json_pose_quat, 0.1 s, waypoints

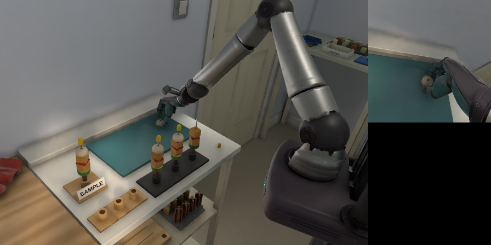R 603 -195 30, 19 24 -95, 79 -62 0, 18, tips 15 24 125, 15 69 125, 6 44 65, -10 43 57, -22 41 52. Camera 158 738 710, 29 -78 -55, -91 -40 9
{"arm": {"position": [0.603, -0.195, 0.030], "rotation": [0.069, -0.889, -0.431, -0.141], "gripper": 0.018, "thumb": [0.015, 0.024, 0.125], "index": [0.015, 0.069, 0.125], "middle": [0.006, 0.044, 0.065], "ring": [-0.010, 0.043, 0.057], "little": [-0.022, 0.041, 0.052]}}

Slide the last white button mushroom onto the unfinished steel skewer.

{"arm": {"position": [0.590, -0.190, 0.060], "rotation": [0.069, -0.886, -0.436, -0.140], "gripper": 0.004, "thumb": [0.015, 0.028, 0.124], "index": [0.015, 0.065, 0.124], "middle": [0.006, 0.044, 0.067], "ring": [-0.010, 0.042, 0.059], "little": [-0.021, 0.041, 0.054]}}
